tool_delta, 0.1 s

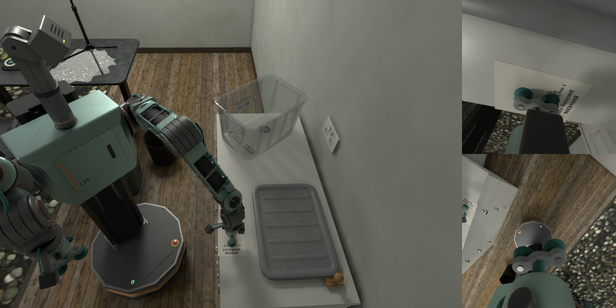R -345 603 202, 0 100 0, -67 0 -74, 40. L 22 1003 432, 0 100 0, 3 0 -100, 0. Camera 1853, 2 76 65, 100 -2 0

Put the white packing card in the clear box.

R501500500 L499500481500500500500
